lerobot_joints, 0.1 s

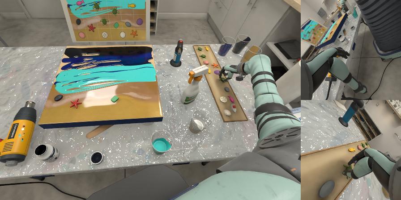R joints 20 49 28 48 81 -73 -29, 439 -656 27, 0 0 -100, 100 2 0, 10, tips 13 23 105, 13 56 105, 5 37 63. L joints -21 68 21 90 139 -99 -53, 271 517 101, -7 -3 -100, -41 91 0, 81, tips 13 16 100, 18 -95 101, 3 -95 102. Torso joints 257. Base. Head -25 50. Camera 117 -32 612, 49 -27 -83, -42 -91 5
{"right_j1.pos": 19.6, "right_j2.pos": 49.0, "right_j3.pos": 28.1, "right_j4.pos": 48.0, "right_j5.pos": 81.3, "right_j6.pos": -73.5, "right_j7.pos": -29.2, "right_grip.pos": 13, "right_thumb_x.pos": 12.7, "right_thumb_y.pos": 23.3, "right_thumb_z.pos": 104.8, "right_index_x.pos": 13.1, "right_index_y.pos": 55.7, "right_index_z.pos": 105.4, "right_middle_x.pos": 5.4, "right_middle_y.pos": 36.6, "right_middle_z.pos": 62.5, "left_j1.pos": -20.9, "left_j2.pos": 67.6, "left_j3.pos": 21.1, "left_j4.pos": 90.2, "left_j5.pos": 139.3, "left_j6.pos": -98.8, "left_j7.pos": -52.7, "left_grip.pos": 100, "left_thumb_x.pos": 13.1, "left_thumb_y.pos": 16.2, "left_thumb_z.pos": 100.1, "left_index_x.pos": 17.7, "left_index_y.pos": -95.1, "left_index_z.pos": 101.0, "left_middle_x.pos": 3.4, "left_middle_y.pos": -95.1, "left_middle_z.pos": 102.5, "t1.pos": 256.9, "forward.pos": 0.0, "left.pos": 0.0, "turn_left.pos": 0.0, "pan.pos": -24.9, "tilt.pos": 50.1}

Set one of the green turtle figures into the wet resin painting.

{"right_j1.pos": 16.6, "right_j2.pos": 48.0, "right_j3.pos": 27.5, "right_j4.pos": 54.1, "right_j5.pos": 76.5, "right_j6.pos": -70.3, "right_j7.pos": -19.0, "right_grip.pos": 26, "right_thumb_x.pos": 12.7, "right_thumb_y.pos": 15.8, "right_thumb_z.pos": 104.6, "right_index_x.pos": 12.4, "right_index_y.pos": 63.2, "right_index_z.pos": 105.4, "right_middle_x.pos": 5.4, "right_middle_y.pos": 36.6, "right_middle_z.pos": 62.6, "left_j1.pos": -20.9, "left_j2.pos": 67.6, "left_j3.pos": 21.1, "left_j4.pos": 90.2, "left_j5.pos": 139.3, "left_j6.pos": -98.8, "left_j7.pos": -52.7, "left_grip.pos": 100, "left_thumb_x.pos": 12.8, "left_thumb_y.pos": 16.7, "left_thumb_z.pos": 99.8, "left_index_x.pos": 18.1, "left_index_y.pos": -95.0, "left_index_z.pos": 101.4, "left_middle_x.pos": 3.4, "left_middle_y.pos": -95.2, "left_middle_z.pos": 102.4, "t1.pos": 256.9, "forward.pos": 0.0, "left.pos": 0.0, "turn_left.pos": 0.0, "pan.pos": -24.8, "tilt.pos": 50.0}
